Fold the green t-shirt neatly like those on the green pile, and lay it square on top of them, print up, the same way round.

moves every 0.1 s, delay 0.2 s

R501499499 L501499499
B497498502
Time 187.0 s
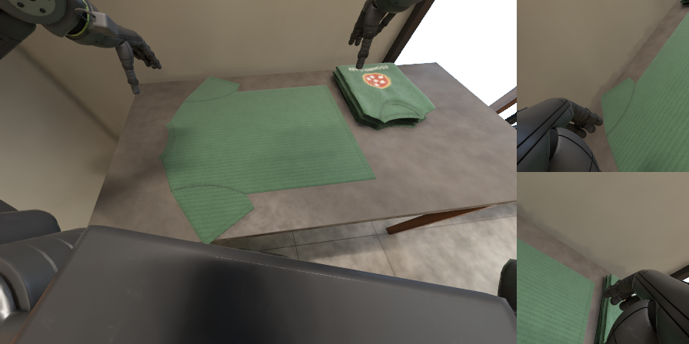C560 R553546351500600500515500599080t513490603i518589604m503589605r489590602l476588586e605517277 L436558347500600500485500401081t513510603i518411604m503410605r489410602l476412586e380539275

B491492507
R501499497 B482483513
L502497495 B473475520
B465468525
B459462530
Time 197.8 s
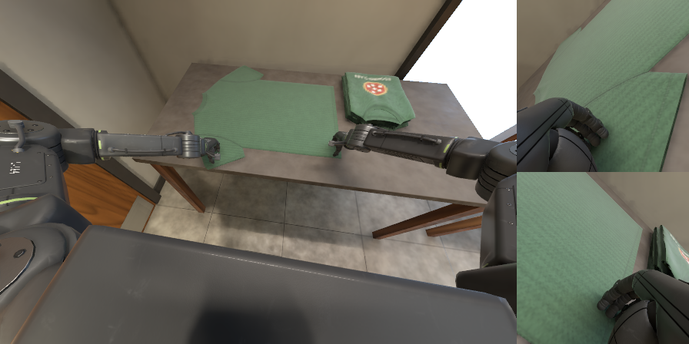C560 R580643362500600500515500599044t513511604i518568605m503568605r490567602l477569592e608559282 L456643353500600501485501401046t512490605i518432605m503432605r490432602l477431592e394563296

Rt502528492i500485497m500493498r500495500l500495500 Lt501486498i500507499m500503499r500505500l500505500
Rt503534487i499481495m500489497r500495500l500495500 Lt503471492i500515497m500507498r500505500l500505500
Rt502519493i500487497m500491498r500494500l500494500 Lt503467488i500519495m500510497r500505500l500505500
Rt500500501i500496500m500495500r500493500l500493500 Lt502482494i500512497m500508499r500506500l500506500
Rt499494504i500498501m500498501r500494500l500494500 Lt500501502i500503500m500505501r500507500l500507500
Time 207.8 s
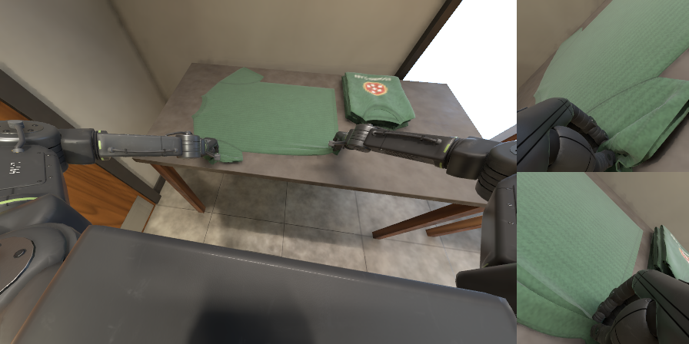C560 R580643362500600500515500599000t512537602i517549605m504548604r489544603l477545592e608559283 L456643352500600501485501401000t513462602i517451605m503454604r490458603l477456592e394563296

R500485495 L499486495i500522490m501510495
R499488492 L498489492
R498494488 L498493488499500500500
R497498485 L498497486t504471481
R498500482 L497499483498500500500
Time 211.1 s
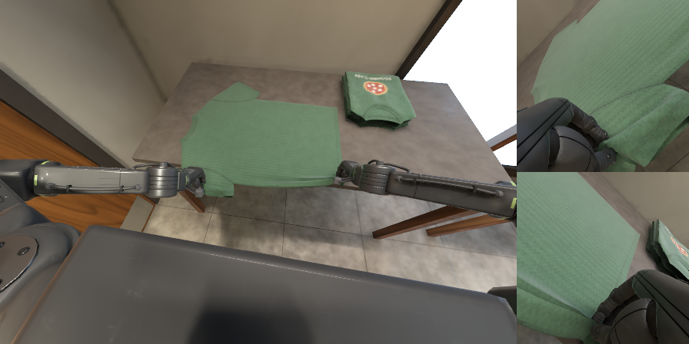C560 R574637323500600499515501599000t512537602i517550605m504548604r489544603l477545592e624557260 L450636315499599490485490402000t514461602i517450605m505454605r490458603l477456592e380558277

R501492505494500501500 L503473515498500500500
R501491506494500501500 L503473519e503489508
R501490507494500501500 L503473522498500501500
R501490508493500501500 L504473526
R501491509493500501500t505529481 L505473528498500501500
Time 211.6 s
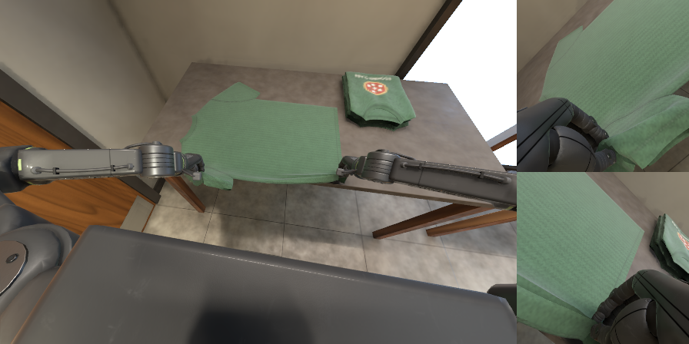C560 R574634325498600490515510598000t512537602i517550605m504548604r489544603l477545592e623554262 L451625320499599487485487402000t514461602i517450605m505454605r490458602l477456592e380554277

R502492510493500501500 L506474532498500500500
R502493511493500501500e493490514 L506475536498500500500
R502493512492500501500 L507476540498500500500
R502494513492500501500 L507477543
R503495514492500501500 L508481546499500501500
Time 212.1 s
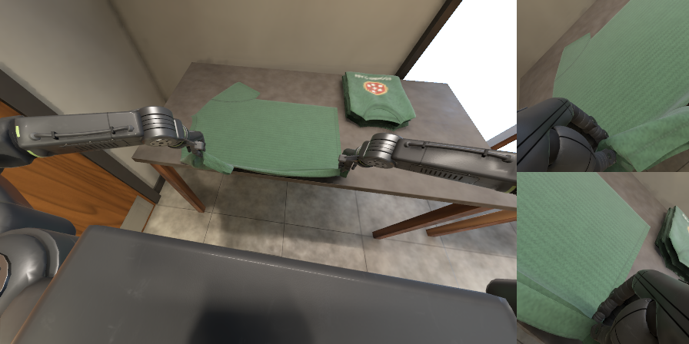C560 R575631329497598480515521597000t512537602i516550605m504548604r489544603l477545592e621550266 L453613334498599483485483403000t514461602i517450605m505454605r490458602l477456592e384550284

R503496514492500501500 L508484549498500501500
R503498514492500501500 L508493550
R502500513492500501500 L507502550498500500500
R502502512492500501500 L506511547e529502528
R501503511492500501500 L506516543499500500500
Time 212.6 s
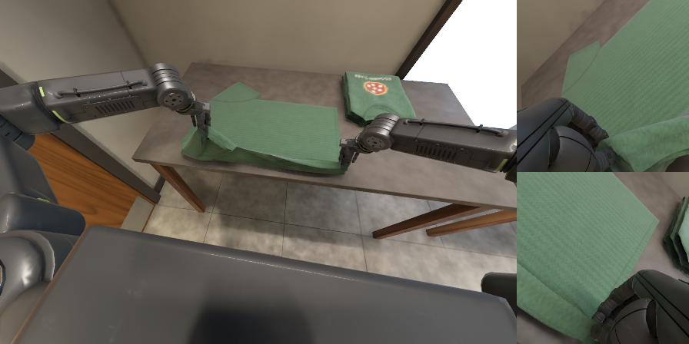C560 R576629335495594467514533593000t512537602i516549605m504548604r489544603l477545592e617548273 L456606354497598480485479403000t514461602i517450605m505454605r490458602l477456592e393547296

R502504510493500501500 L505519538499500500500
R502504509493500501500 L505522535499500501500
R502504509493500501500r500499500 L505524532499500501500
R501504508493500501500 L506525530
R501504507493500501500 L504526526499499501500
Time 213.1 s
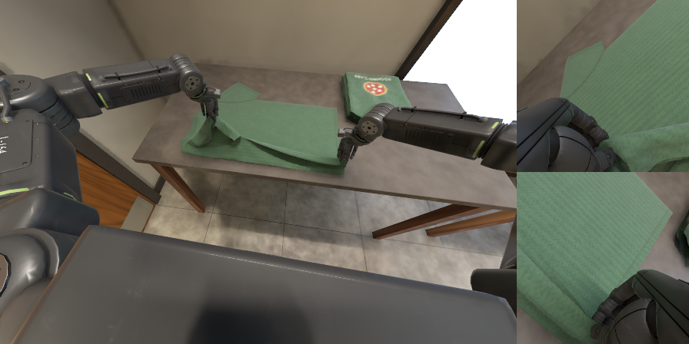C560 R576631340493589456514545588000t512537602i516549605m504548604r489544603l477545592e612550279 L459613373497597476485476404000t514461602i517450605m505454605r490458602l477456592e405550307

R501504505494500501500 L503526523
R502505505494500501500 L502526520499500500500
R501505504494500501500 L502526517
R501505504495500501500 L501525514499500501500
R500505502495500501500 L500523511
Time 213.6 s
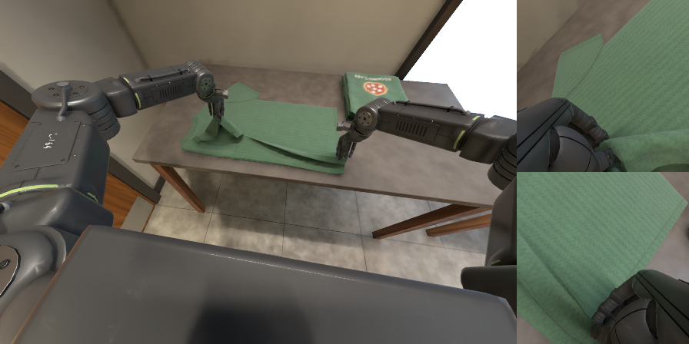C560 R577633343492584446513554583000t512537602i516549605m504547604r489543603l477545592e607552284 L461624386496596473485473405000t514461602i517450605m505454605r490458602l477456592e418557314

R500504502496500501500 L501522508
R499504501496500500500 L501519505500500500500
L501513502
L500506500
hold
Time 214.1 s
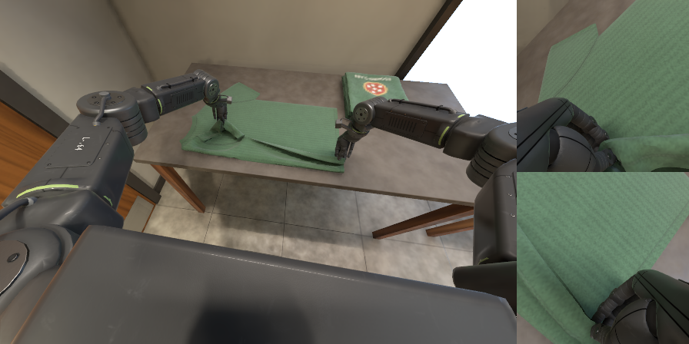C560 R577636345490579440512561579000t512537602i516549605m504547604r489543603l477545592e603555287 L461635391496596471485471405000t514461602i517450605m505454605r490458602l477456592e427564316

hold
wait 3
L499498499
hold
hold
hold
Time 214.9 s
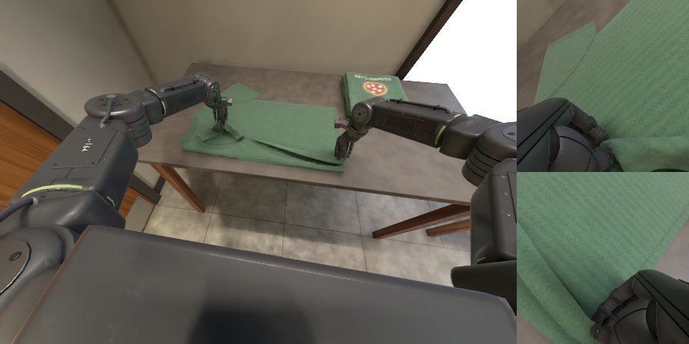C560 R577636345491579439512561578000t512537602i516549605m504547604r489543603l477545592e602556288 L461636391496596472485471405000t514461602i517450605m505454605r490458602l477456592e428565316

hold
R500499500t505529482i500479491m500490496 L500499499
R501498502t503518491i501488495m500497498r500506501l498506501 L500499500501500500500t501483491i500513495m499502498r499494501l499494501
R501498503t501493501i501505500m500511501r500515501l498516501 L500498501502500500500t499508501i500495499m499489500r499485501l498486502
R501497503t500475502i500517500m500515500r500523500l500523500 Lt498526503i500483500m499483501r500477500l500476500
R500497503t499471502i499519500m500519500r501517499l501518499 L499498501502500500500t498530503i499481500m500484501
R500497504t499479501m500512500r501508499 L499497501502500500500t499522501m500487500r501491499l501490499
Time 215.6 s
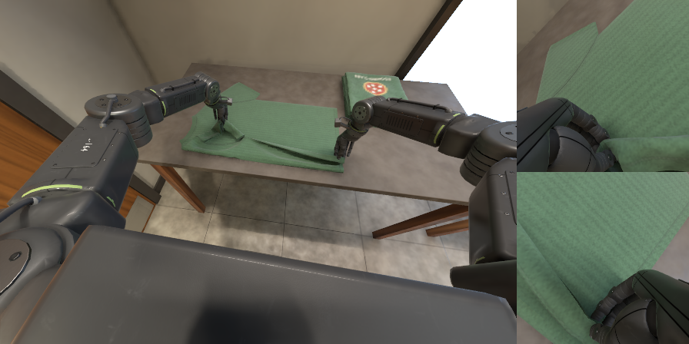C560 R577636346491579439512561578005t513535602i518552605m503553605r489553604l475556593e602556288 L461636392496596473485472405004t514464602i518448605m504448605r489447603l475446594e429565316

R500494506504500500500t500492500i500505500r500505499l501504499 L500494503503500499500t500508500i500496500m500493500r500495499l501495499
R501490508509500499500t500499500 L500490504504500499500m500497500
R502486511514500498500i500499500e508487495 L501486507506500499500e499492502
R503483512517500497500 L501483508507500499500r500499500
R503481514519500497500 L501481509508500499500
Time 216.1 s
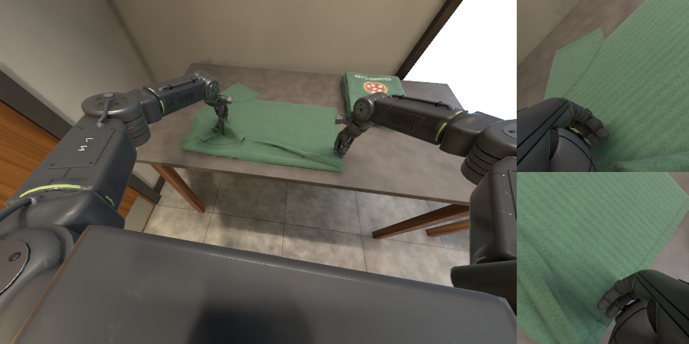C560 R578633349491583444513556582045t512510604i518569605m503568605r489568602l477570592e602555288 L461634394497597477485477404045t513490605i517432605m504432605r489432602l477430592e428564316

R502480515521500497500 L501480510508500499500
R502481516522500497500 L501479511509500498500
R502481516522500497500 L501479512509500498500
R503481516521500497500 L502480512508500499500
R503483515519500497500 L502482511508500499500
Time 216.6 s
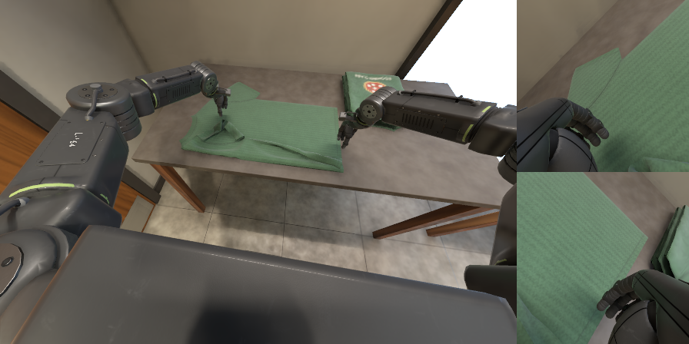C560 R579625357496596472515529595045t512511604i518568605m503568605r489569602l477570592e607548284 L462625400499599489485489402045t513490605i518432606m504432605r489431602l477429592e425559317

R502485513517500497500 L501485509507500499500
R501488511514500498500e503499497 L500487507506500499500
R500492506509500499500e501499499 L500491504
Re499499501
hold
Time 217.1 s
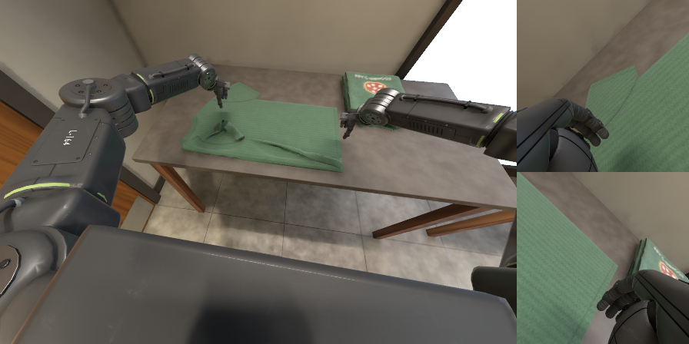C560 R580619364500600498515502599045t512511604i518568605m503568605r489569602l477570592e611547280 L462619405500600499485499401045t513490605i518432606m504432605r489431602l477429592e425558317

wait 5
R500500498
hold
hold
hold
Rt504502501i500503500
